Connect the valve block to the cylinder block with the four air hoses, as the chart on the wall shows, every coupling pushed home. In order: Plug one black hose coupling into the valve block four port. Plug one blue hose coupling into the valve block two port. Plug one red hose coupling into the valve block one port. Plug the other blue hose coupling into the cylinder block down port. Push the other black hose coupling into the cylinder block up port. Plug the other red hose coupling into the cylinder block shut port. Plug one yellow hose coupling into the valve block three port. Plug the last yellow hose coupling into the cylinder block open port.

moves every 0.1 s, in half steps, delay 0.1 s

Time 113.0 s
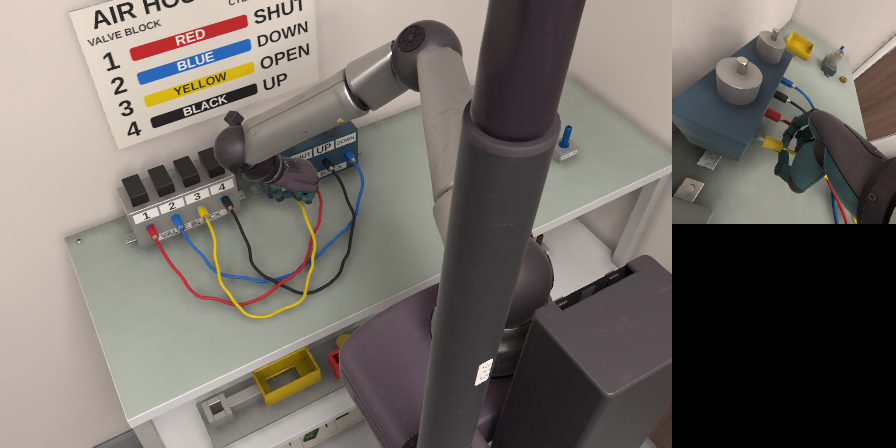C548 R469731474488598514590505542000t517537606i519554608m506545564r490543556l478541551e525634444

R486496528i505478483
R485494531
R482494537
R486498528
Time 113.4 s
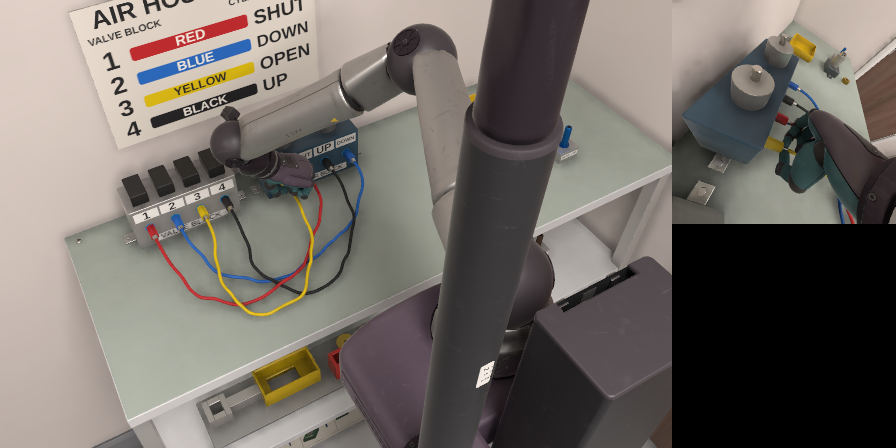C548 R467732477489598513590505542000t516537606i519554608m506545563r490543556l478541551e523635444

hold
hold
hold
R499494511
R502494501
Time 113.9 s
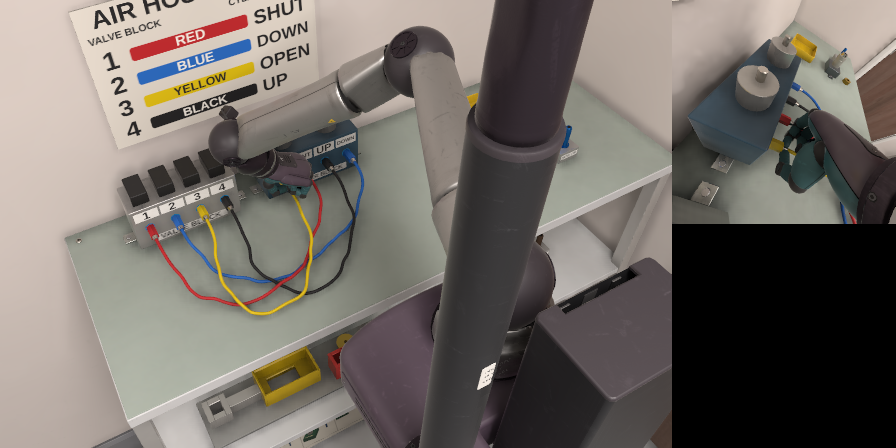C548 R467732477489598514591504542000t516537606i519555608m506545563r490543556l478541551e523635444

R504496499t504516490i504484489m500500502r500499501l500500501
Rt502503497i501498496m500499508r500498506l501497503
Rt501494502i499509500m500499506r500499506l500499504
Rt501492503i499510500m500500508r500499504l500499504
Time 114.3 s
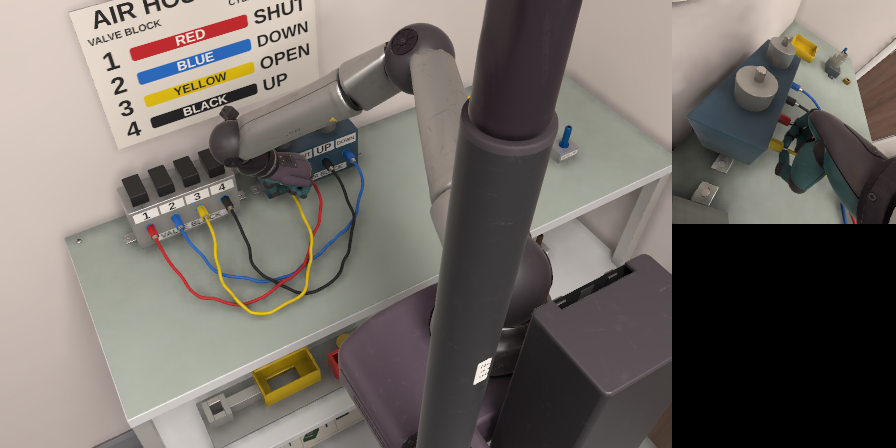C548 R467732477488598514590505542000t517536605i519556607m506544568r490541560l479539554e523635444

Rt501492503i498510501m500500505r500500502
Rt501494500i499504500r500500502
Rt500499498i500500499r500500502l501500502
Rt500502499i500498500m500500501r500500502
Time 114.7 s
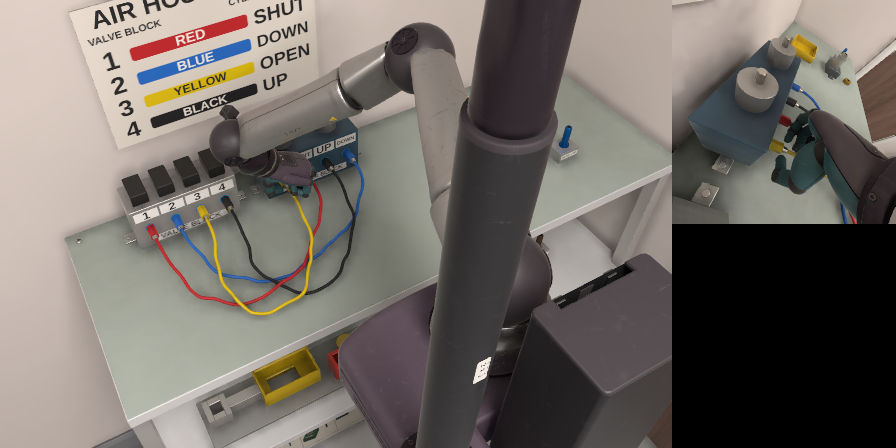C548 R467731478488598514590505542013t518527608i517566608m506543574r490541564l478539557e524635444

Rt500502499i500499500
Rr500499501l500500502
hold
R502498500r500499501
hold
R502494500
R503476495
R506452490
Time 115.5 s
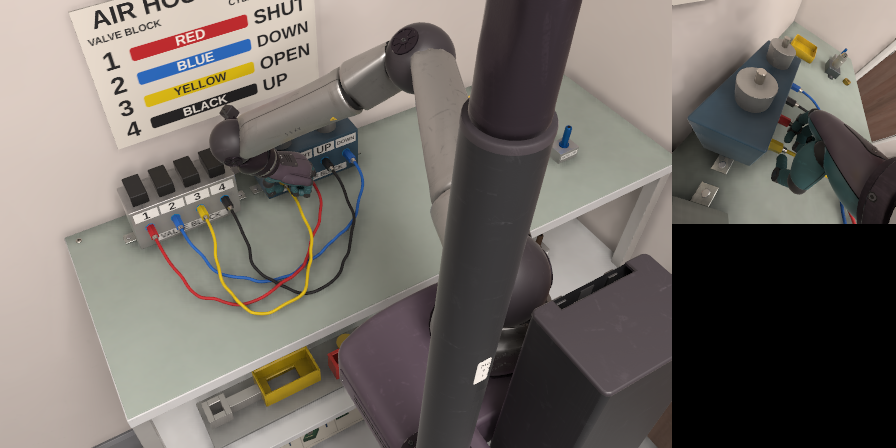C548 R467731478488598514590505543010t518529606i518565608m506543574r490540566l478539560e524634444

R512426481
R517408469
R524396457e539430484
R530392447e547428480
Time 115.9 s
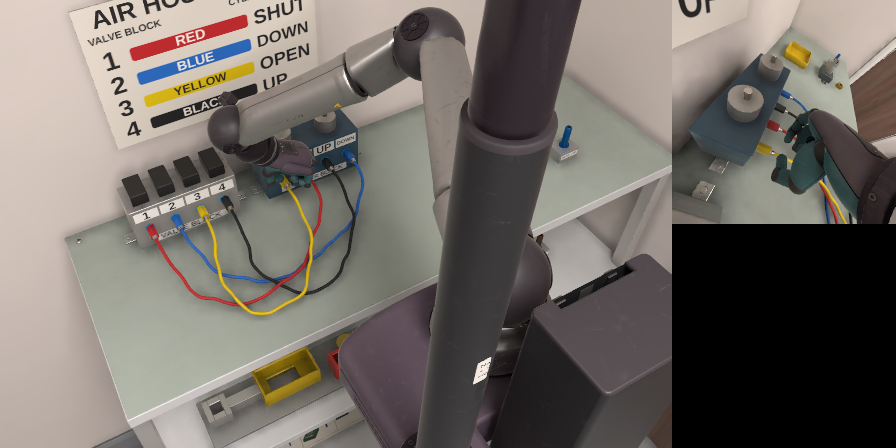C548 R469718474488598514590505543010t518529606i518565608m506543574r490540566l478539560e529623442

R534396444
R534404444
R530418447
R526432454
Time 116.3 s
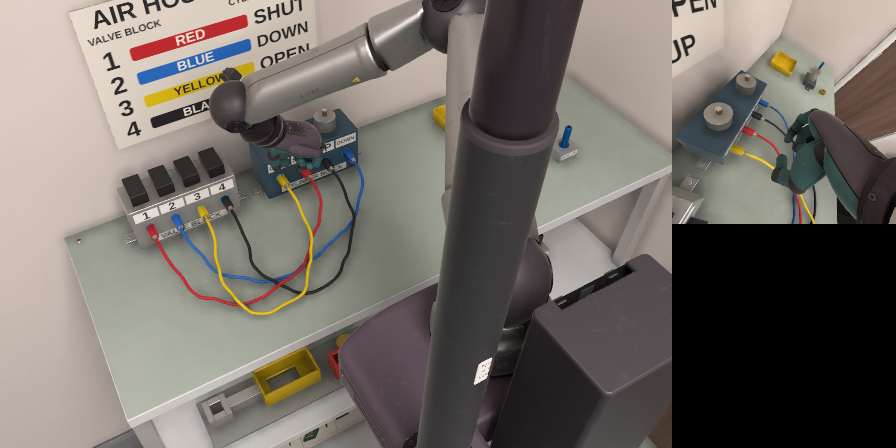C548 R474701465488598514590505543010t518529606i517565608m506543574r490540566l478539560e537611437

R517456469
hold
hold
hold
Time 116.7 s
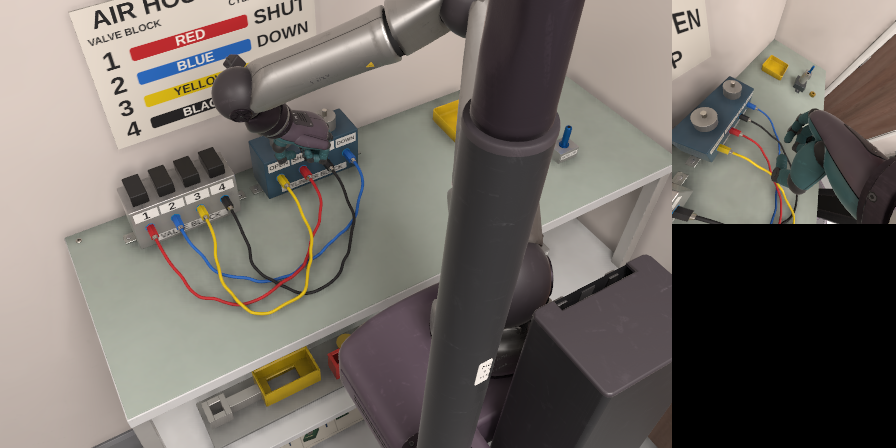C548 R477694460488598514590505543010t518529606i517565608m506543574r490540566l478539560e539607435

hold
hold
hold
hold
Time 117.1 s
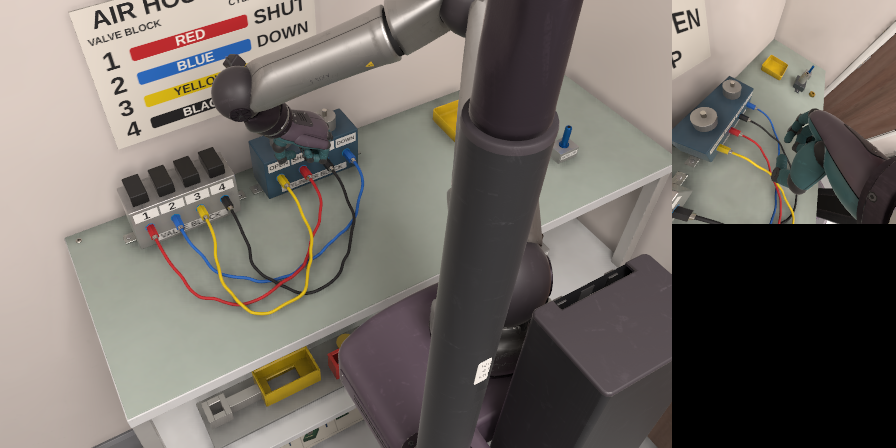C548 R477694460488598514590505543010t518529606i517565608m506543574r490540566l478539560e539607435

hold
hold
hold
hold
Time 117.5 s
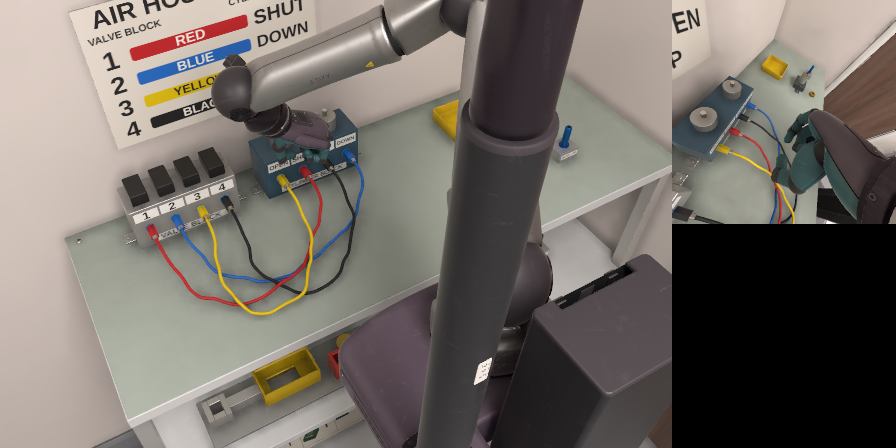C548 R477694460488598514590505543010t518529606i517565608m506543574r490540566l478539560e539607435

done
